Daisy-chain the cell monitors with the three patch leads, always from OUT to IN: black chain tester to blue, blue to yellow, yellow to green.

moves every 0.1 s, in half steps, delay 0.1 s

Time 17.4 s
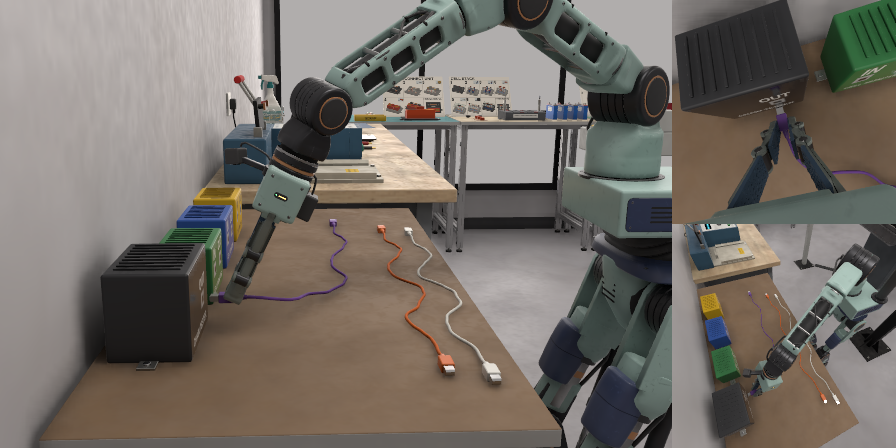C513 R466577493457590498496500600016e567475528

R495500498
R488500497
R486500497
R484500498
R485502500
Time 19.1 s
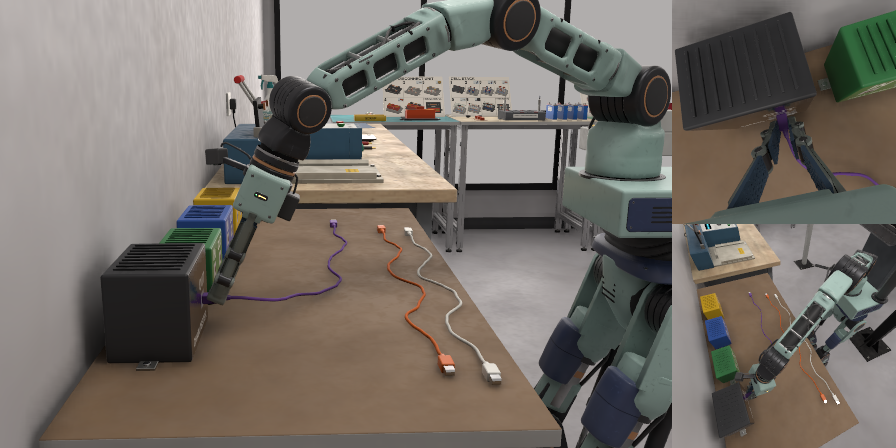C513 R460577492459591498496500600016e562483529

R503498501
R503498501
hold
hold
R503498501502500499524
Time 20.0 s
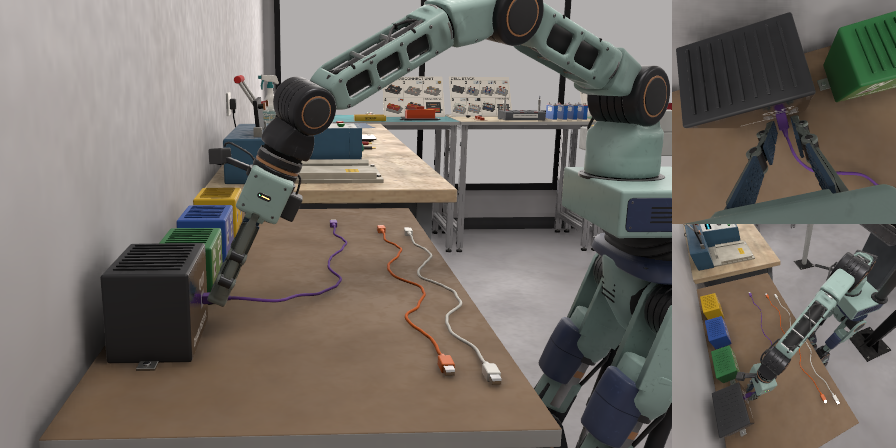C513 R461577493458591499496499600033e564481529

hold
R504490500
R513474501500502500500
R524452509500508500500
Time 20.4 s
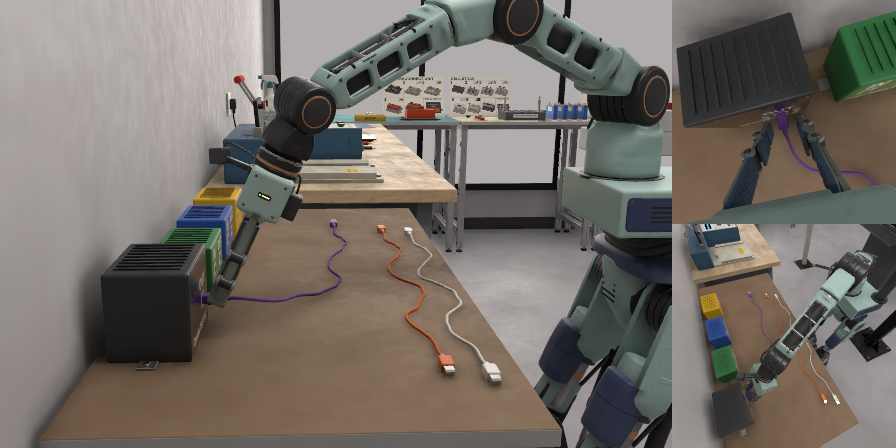C513 R461576493458591499496500600040e565478529

R533438525500514500500
R537442554500518500500
R534466588500524500500
R528488608499530498500
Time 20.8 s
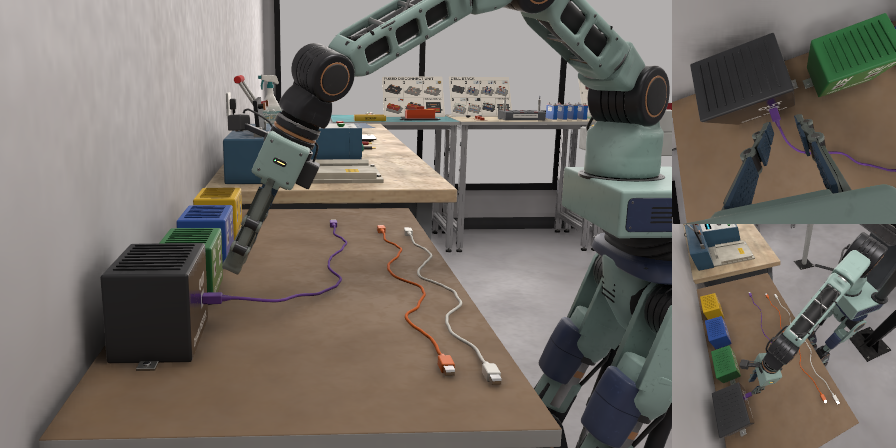C513 R467565499457590502505500600040e571467530

R523500612501530497500
R521506607501530497500
R522508606502530499500
R522504604502530499500
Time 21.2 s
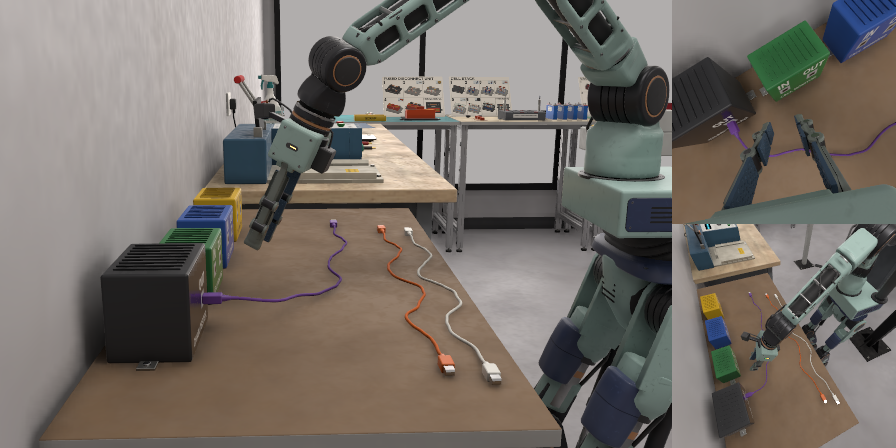C513 R473564522459591511527501596040e576458535

R519502603502530499500
R514500603502530499500
R519500608502530499500
R521496609500530500500
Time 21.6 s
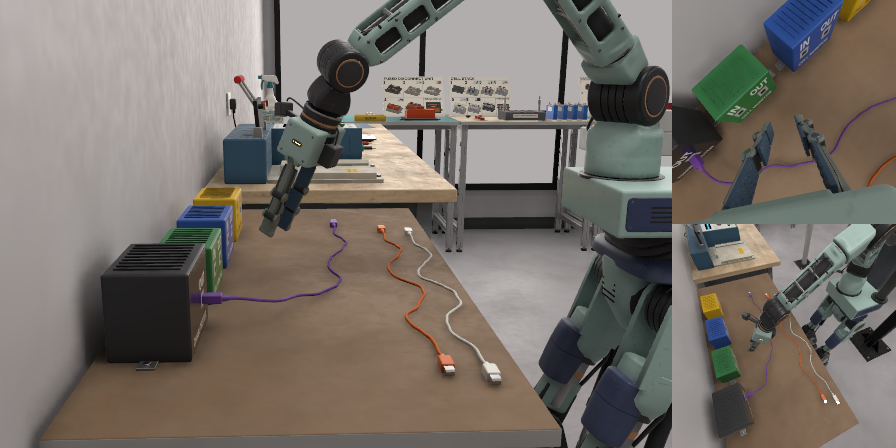C513 R477564545463590520548500588040e577454539

R523496608500530500500
R524498605501530497500
R523502601502530499500
R523504601500528500500
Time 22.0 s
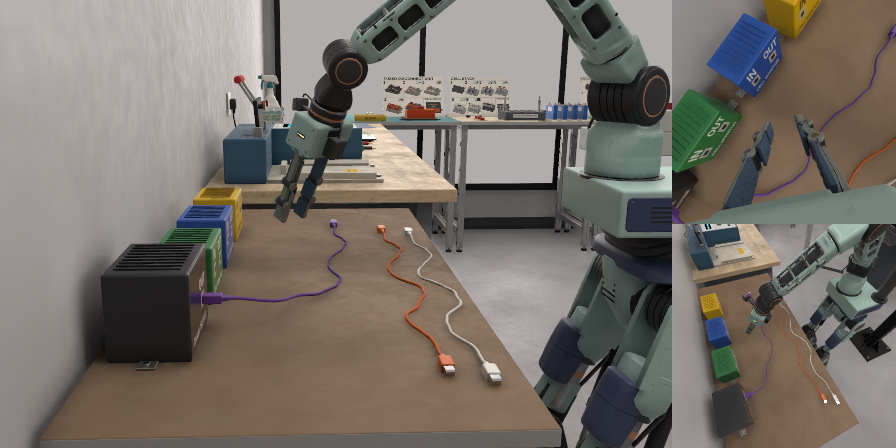C513 R483564572469591529569500573040e577451545

R522502604500528500500
R521500609502530499500
R523500608502530499500
R522498606500530500500
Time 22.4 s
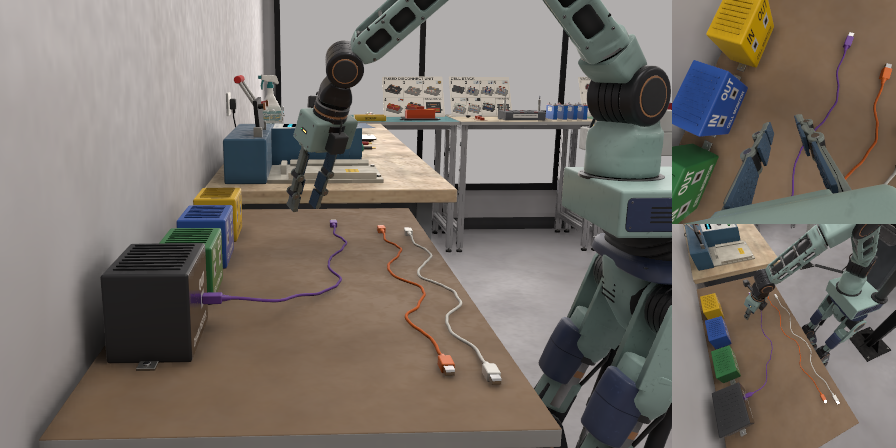C513 R488564595476591535583500556040e573451551

R519500603500530500500
R517502604502530499500
R518504601502528499500
R519504603500528500500
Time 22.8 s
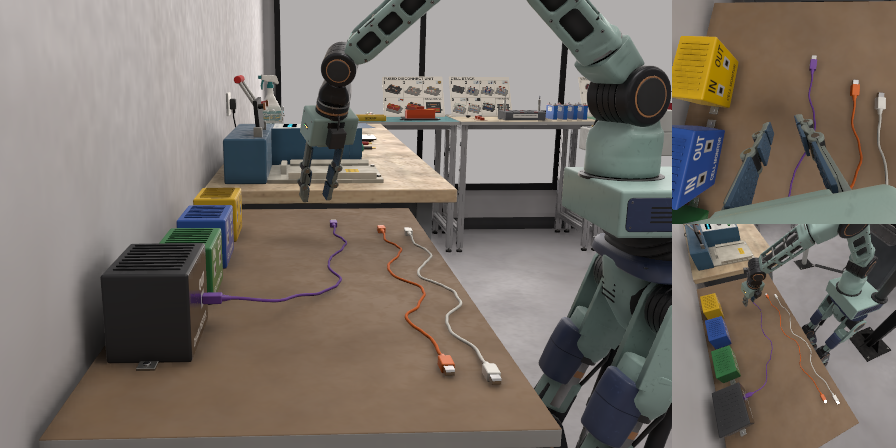C513 R492564618485591540594500535040e568454559

R522504606500530500500
R523508608500530500500
R521516602501526502500
R518528586501520502500
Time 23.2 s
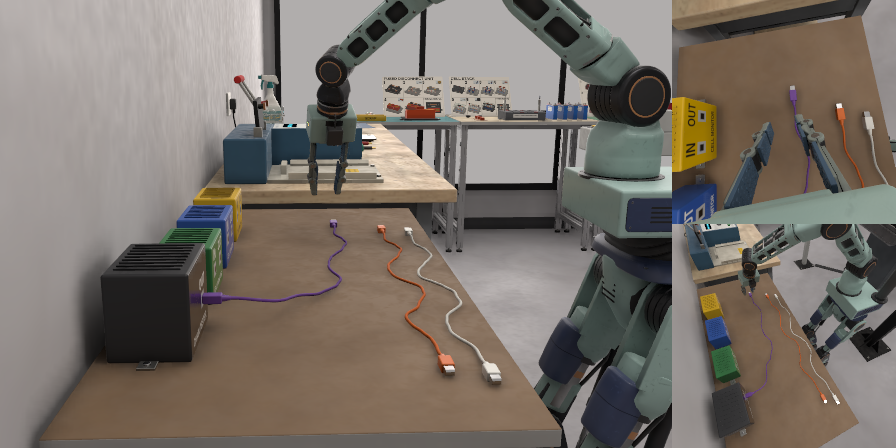C513 R497566641494591542599500514040e562459569

R515536563502514499500
R508534538502510499500
R504522518
R503510507
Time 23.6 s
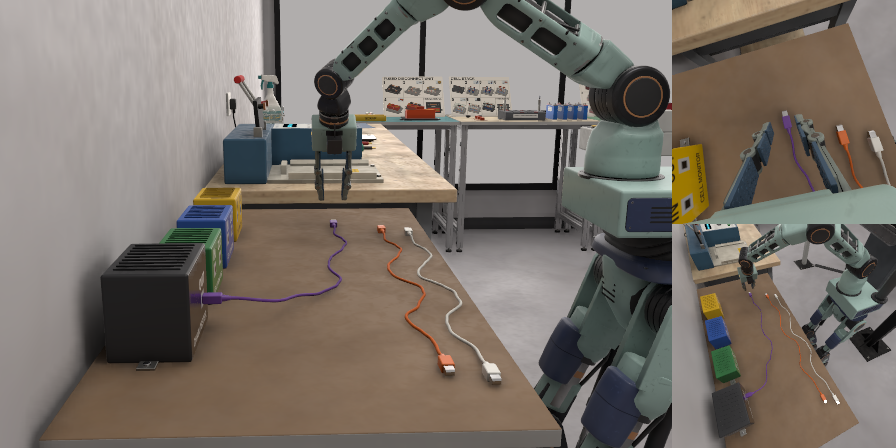C513 R500572653499591542600499504040e558464574

R501504502
hold
hold
hold
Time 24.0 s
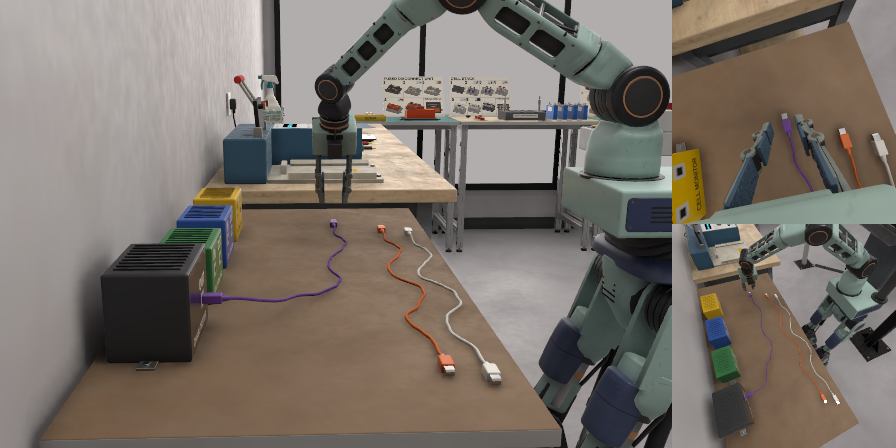C513 R500574654499590543600500504040e557465575

R502518499500502500492
R501536497
R499546498
R499546498
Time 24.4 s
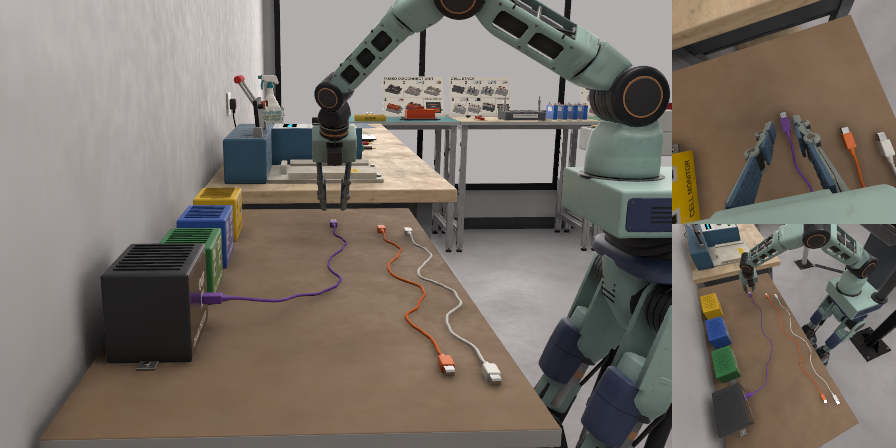C513 R500579654499590543600500503032e556467575

R499540498
R497532499
R498520501
R500510500
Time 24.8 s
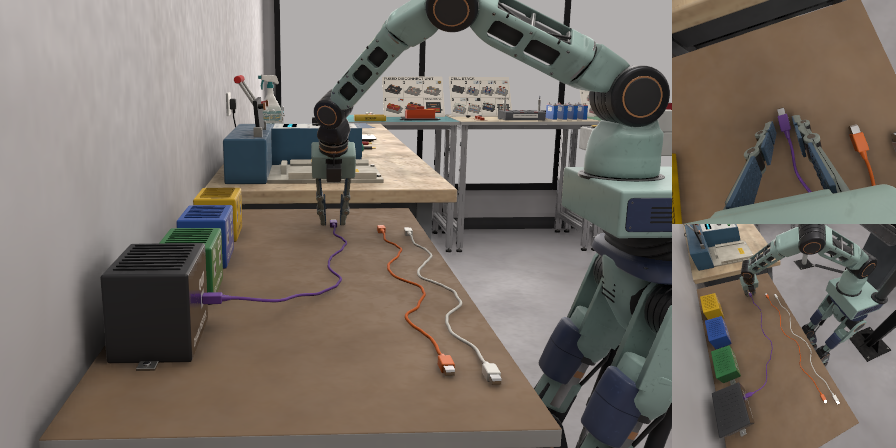C513 R500587653499590543600499503032e553472575

R500504500
hold
R500500500498500501468
hold
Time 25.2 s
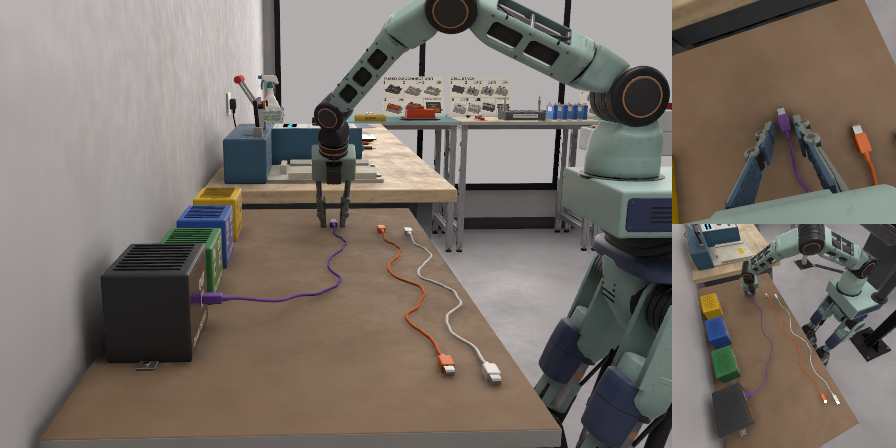C513 R500588653499591542600500503032e552473576

R500500500500500500500
hold
hold
hold
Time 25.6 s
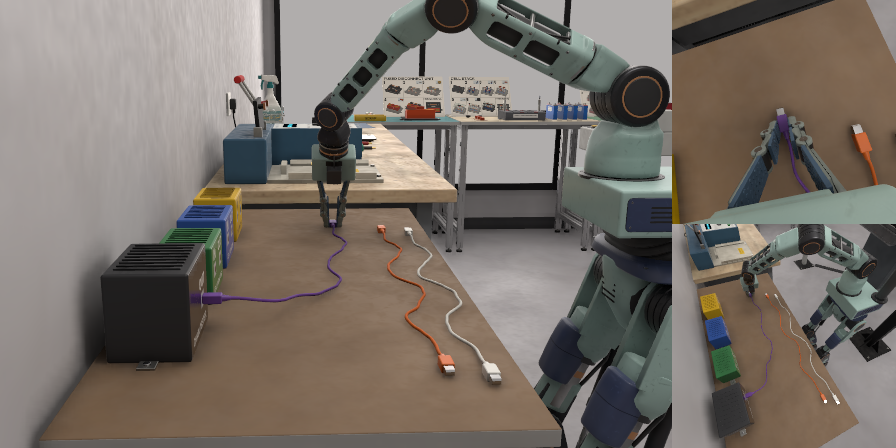C513 R500588653499591542600500503016e553473576

R500498500
R502484499
R502468499
R500454500
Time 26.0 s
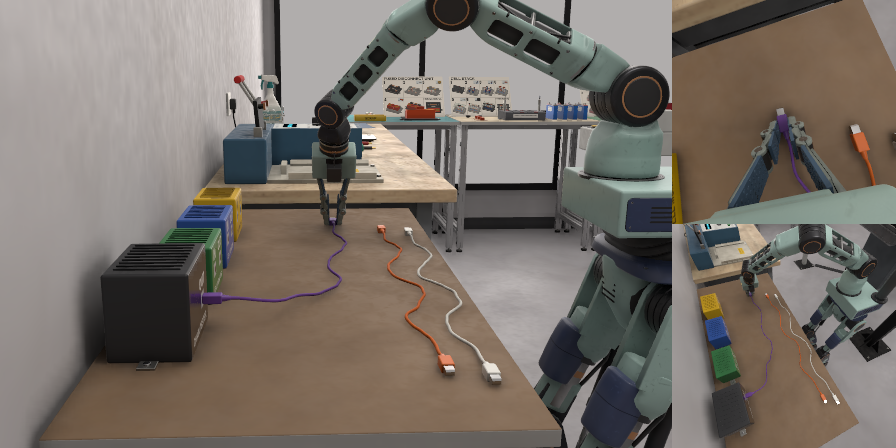C513 R500586653499591542600500503016e553472576

R499446503
R500450500
R499462498
R499480498
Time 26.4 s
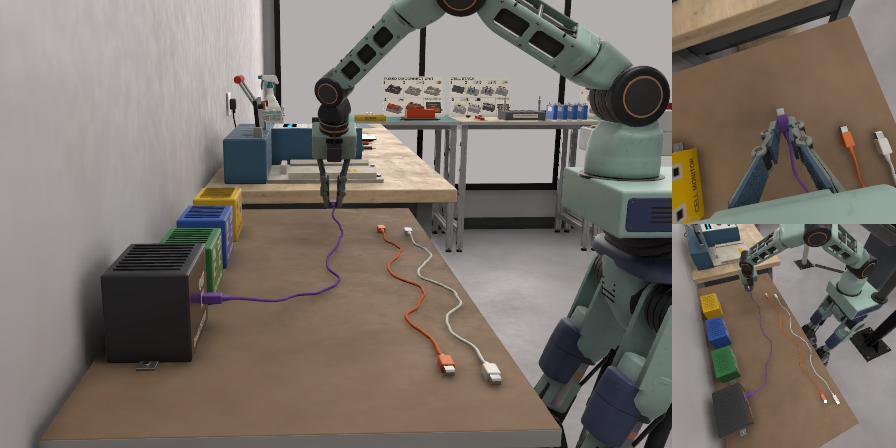C513 R500574653499591542600500503016e557465575

hold
hold
R497500488500494500500
R493500475500486500500
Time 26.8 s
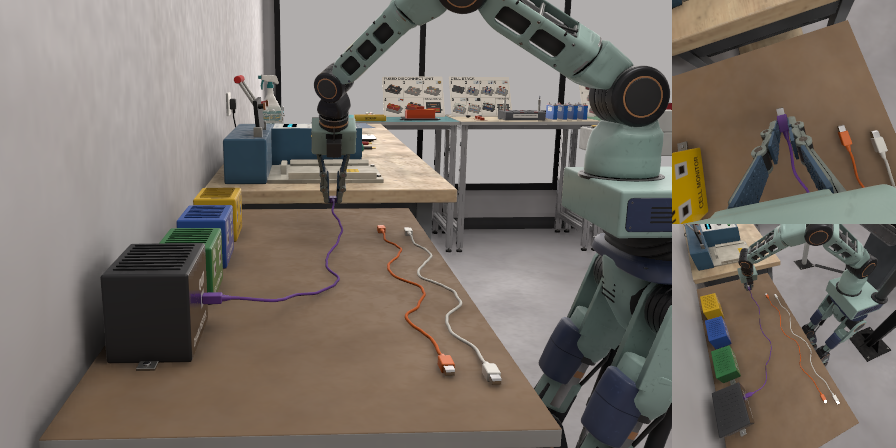C513 R499574652498591542600500504016e558464574

R489498459500476500500
R484496448500470500500
R482496440500466500500
R483498436500464500500
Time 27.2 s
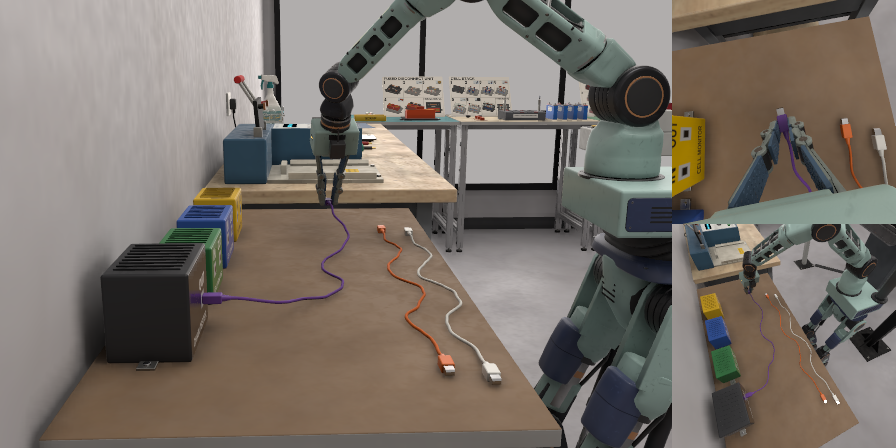C513 R497573643491591541598500522016e560461571

R482500434500462500500
R479502433500462500500
R479500433498464501500
R478498431498462501500
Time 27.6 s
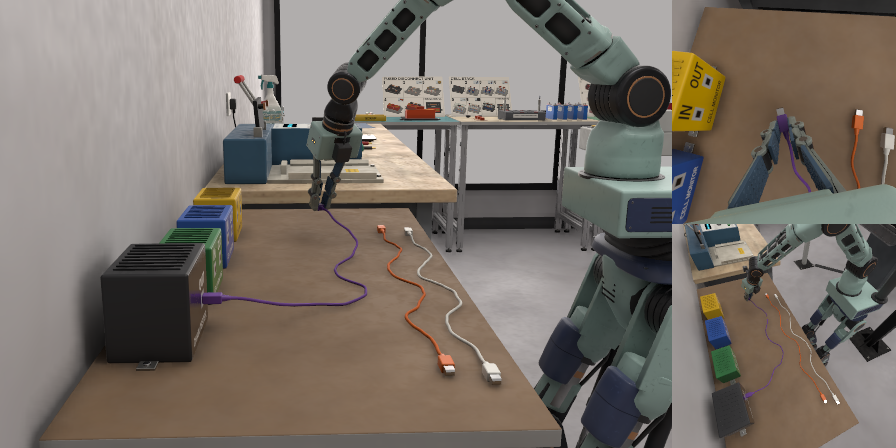C513 R492573629479590537587500549016e565455568

R478496435499462498500
R477496438499462498500
R478498435498464501500
R480498430498464501500
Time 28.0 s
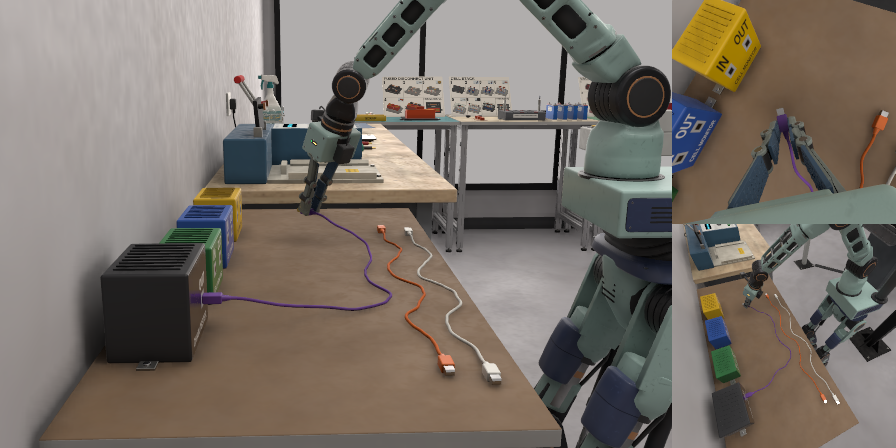C513 R487572614470591530570500572016e569451568

R481498432500462500500
R479498433500462500500
R480500434498462501500
R481502432498462501500
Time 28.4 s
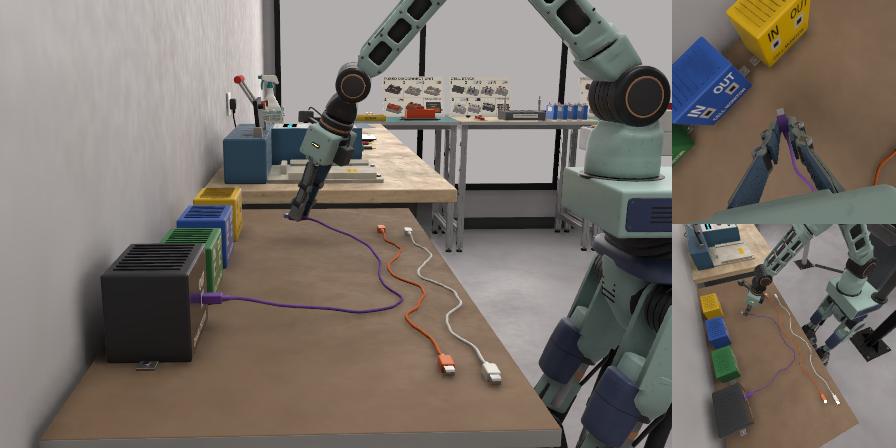C513 R483572599462590520546500589016e571449569

R479502433500462500500
R475502432500462500500
R469506439498462501500
R461512451498464501500
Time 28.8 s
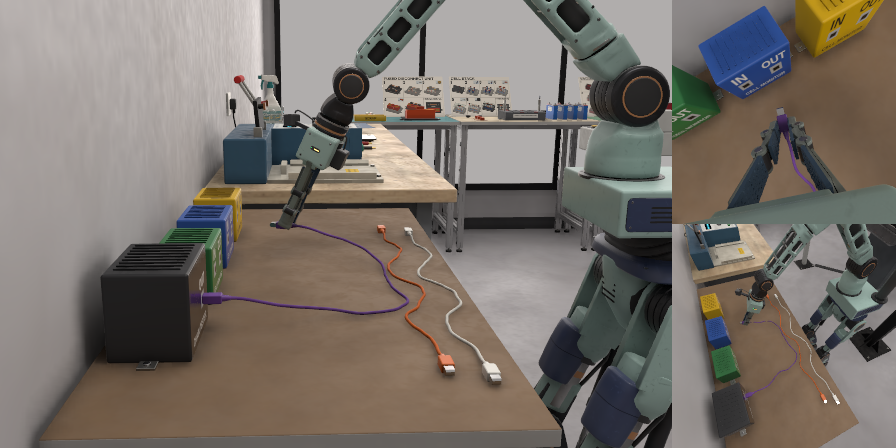C513 R477573583458590507516500599016e570449574

R454520470498470501500
R451522487498476501500
R455516496498484501500
R463510501500492500500
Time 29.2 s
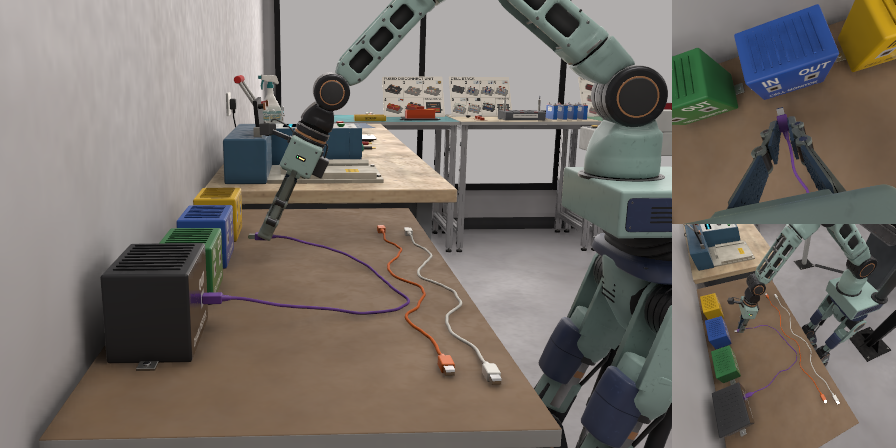C513 R468577579458591499498500600016e565455580

R474504500
R482500499
R488498499
R495500498
